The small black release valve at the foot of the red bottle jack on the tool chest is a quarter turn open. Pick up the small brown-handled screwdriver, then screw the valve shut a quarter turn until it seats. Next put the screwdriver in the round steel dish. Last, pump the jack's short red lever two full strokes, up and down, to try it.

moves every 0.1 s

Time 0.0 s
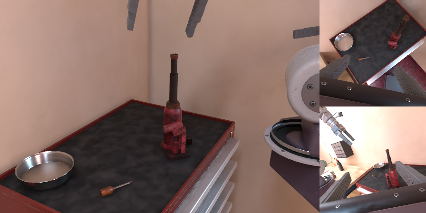C523 R601539467403510478478506597110e661484441 L500526410478590537597515522110e576467364

L500500499500500500489
R500499499 L496508499501502499500
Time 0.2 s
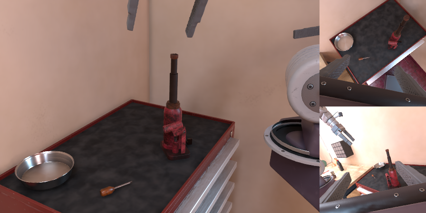C523 R601539467403510478478507597110e661484441 L500526410478590538597515521107e576467364

R500499499 L490521500502506499479
L484534500503510498500
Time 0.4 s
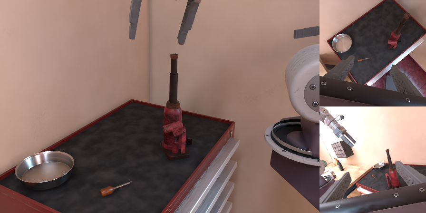C523 R601539467403510478478506597110e661484441 L498532410481590540598513516089e573467366

L480542499503512497489
L477546498504512497500
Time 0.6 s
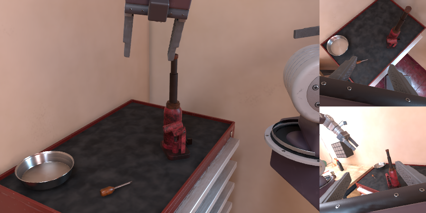C523 R601539467403510478478507597110e661484441 L493541410488589544599510507078e565466368

L476547498504512498489
L476547497504511498500
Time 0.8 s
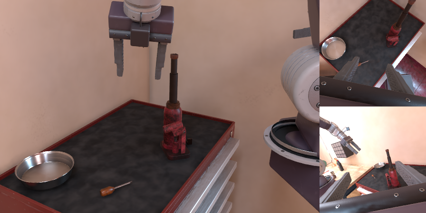C523 R601539467403510478478507597110e661484441 L488551409494588547600508499067e554467369

L476546497503511498490
L477546497503512498500
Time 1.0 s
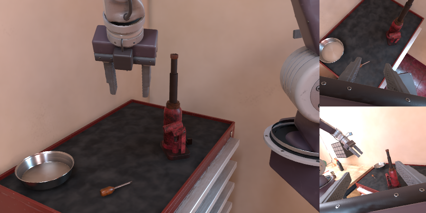C523 R601539467403510478478507597110e661484441 L483561409500587550599506491057e542470370

L477546497504512498489
L477546497504511498500
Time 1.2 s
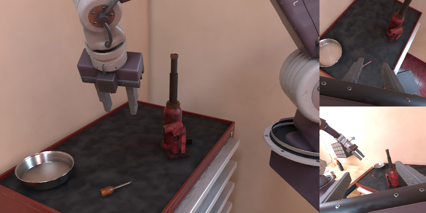C523 R601539467403510478478507597110e661484441 L478570408506585552598504482046e530475370

L477546498504511498500
L478547498504512498500
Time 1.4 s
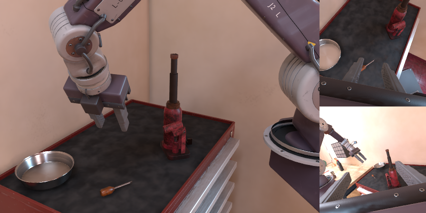C523 R601539467403510478478507597110e661484441 L474580408513583554597502474046e519483370

L478547498504513498500
L480547499504514498500
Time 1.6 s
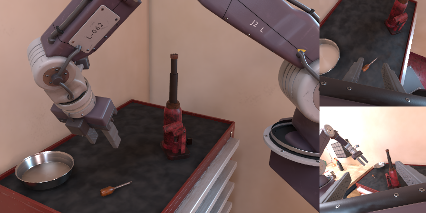C523 R601539467403510478478507597110e661484441 L469590408520581555593501464046e508493369

L482547500504515498500
L486545501505516497500
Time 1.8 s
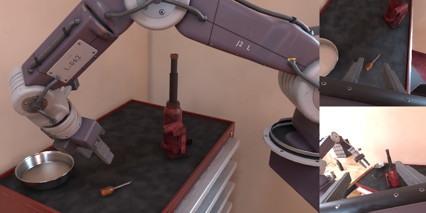C523 R600539467403510478478507597110e661484441 L465600408528579554589500454046e500506369

L491540503505516497500
L497531504504514498500
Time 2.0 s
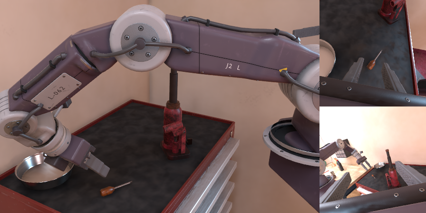C523 R600539467403510478478507597110e661484441 L463608408537576553583499444046e494521370

L502520504503510499500
L503510502502506499500
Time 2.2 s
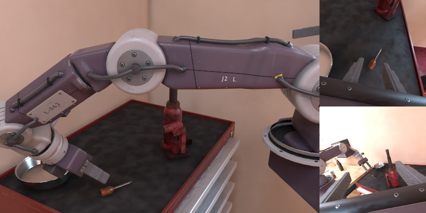C523 R600539467403510478478507597110e661484441 L464612409541575552579499438046e493531371

hold
hold
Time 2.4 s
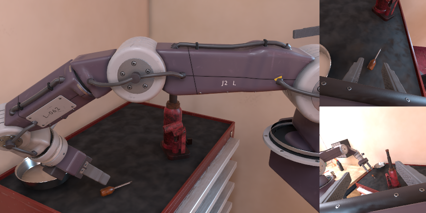C523 R601539467403510478478507597110e661484441 L464612409542574552578499438046e493534371

hold
L501499499
hold
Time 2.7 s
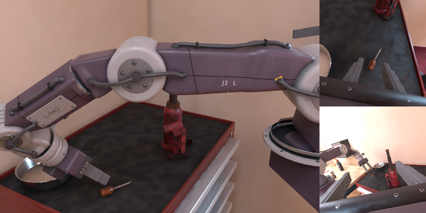C523 R600539467403510478478507597110e661484441 L464612409542574552578500438046e493534371

L502502501
L506513505
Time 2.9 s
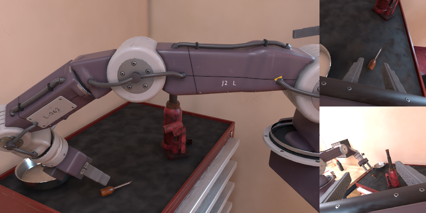C523 R600539467403510478478507597110e661484441 L464613410542574552578500438046e493534371

L510524508
L511527509
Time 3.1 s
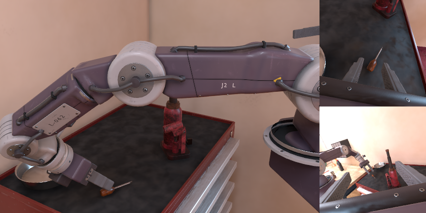C523 R600539467403510478478507597110e661484441 L466619412542574552578499438046e492536372

L509524508
L506517506
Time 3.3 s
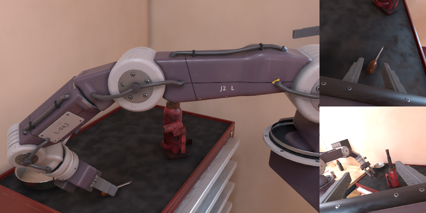C523 R600539467403510478478507597110e661484441 L468624413542574552578499438046e493539373

L504511503500500501500
hold
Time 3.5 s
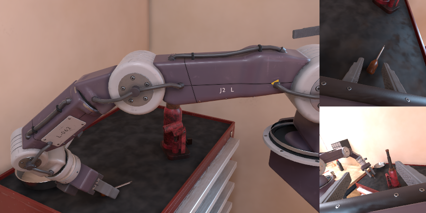C523 R600539467403510478478507597110e661484441 L468626414542574552578500438046e493540374

hold
hold
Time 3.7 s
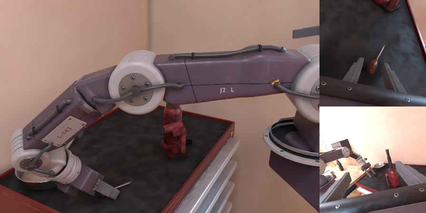C523 R600539467403510478478507597110e661484441 L468626414542574552578500438046e493540374

L501499500500500500463
hold
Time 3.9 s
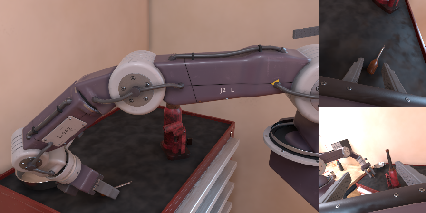C523 R600539467403510478478507597110e661484441 L468626414542574552578500438031e493540374

hold
hold
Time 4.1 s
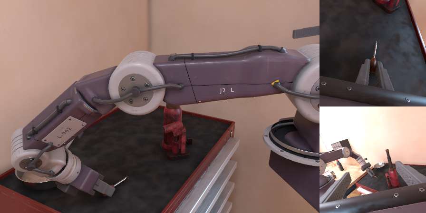C523 R600539467403510478478507597110e661484441 L468627414542574552578500438016e493541374

hold
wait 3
L502498499
